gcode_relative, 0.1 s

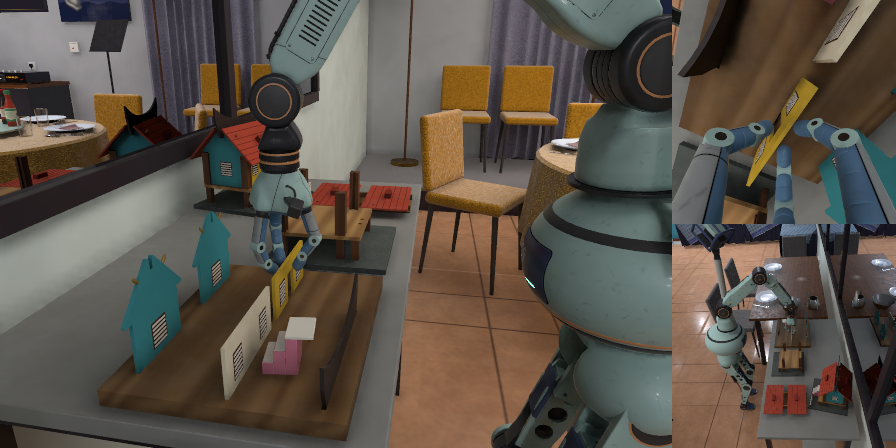R 494 80 68, 0 0 -100, 100 -1 0, 28, tips 0 -22 146, 19 11 146, -19 11 146. Base. Camera 281 782 388, 17 -93 -33, -98 -18 0

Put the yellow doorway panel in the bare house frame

G91 G1 X0.0 Y0.0 Z0.0 A0.0 B0.0 C0.0 S28.1
